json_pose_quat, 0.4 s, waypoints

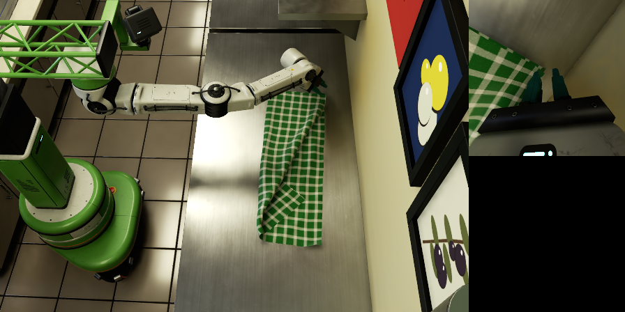R 1076 252 943, 52 17 -84, 56 68 48, 24. Camera 870 -967 2339, -7 54 -84, 100 6 -5
{"arm": {"position": [1.076, 0.252, 0.943], "rotation": [0.216, 0.357, 0.890, 0.185], "gripper": 0.024}}

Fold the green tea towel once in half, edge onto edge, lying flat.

{"arm": {"position": [1.055, 0.225, 0.988], "rotation": [0.153, 0.556, 0.790, 0.208], "gripper": 0.034}}
